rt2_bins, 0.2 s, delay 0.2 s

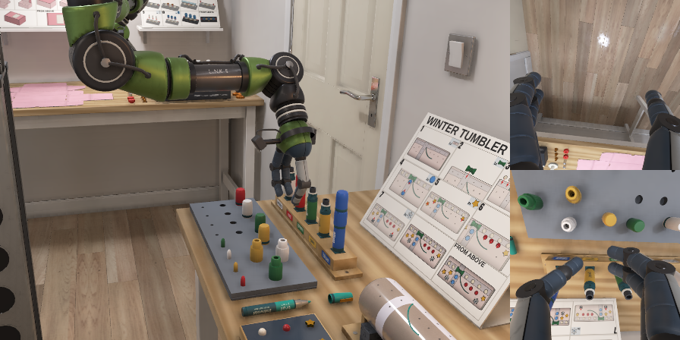R 455 -272 120, -1 4 -100, -7 100 4, 30, tips 0 -24 145, 12 24 146, -12 24 146. L 253 741 238, 0 0 -100, -100 0 0, 126, tips 0 75 145, 12 -74 147, -12 -74 147. Base. Camera 22 -1178 519, 34 88 -33, 93 -36 2

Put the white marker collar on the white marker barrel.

0 120 117 115 128 127 129 190 128 128 128 128 128 128 128 128 128 128 128 128 128 128 128 0 128 128 128 128 128 128 128 128 128 128 128 128
